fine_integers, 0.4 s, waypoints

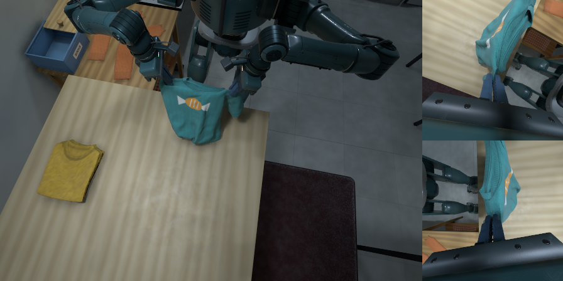R 403 -105 286, -10 30 -95, 95 30 -1, 4. L 384 102 287, 8 -30 -95, -96 -29 1, 5. Base. Camera 774 118 884, -33 -6 -94, -28 96 4
40288,-10538,28615,-17017,-23106,-2669,391,38436,10179,28687,23541,-17369,3655,511,0,0,0

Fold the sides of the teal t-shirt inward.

40343,-10730,29015,-17050,-23052,-2604,0,38436,10179,29087,23619,-17341,3694,369,-1,2,2
